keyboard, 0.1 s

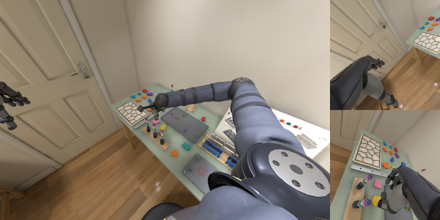R -66 507 477, 0 100 0, -40 0 92, 13, tips 17 27 106, 17 67 108, 7 44 71, -10 41 61, -21 39 56. L -441 232 235, 0 100 0, 51 0 -86, 96, tips 15 12 123, 21 -106 124, 4 -106 125, -13 -107 122, -28 -104 102. Base. Head -31 43. Camera 672, 0 69 73, 100 0 0

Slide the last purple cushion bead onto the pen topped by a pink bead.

R> d21 f7 w1 e1 x1 middle 0 0 1
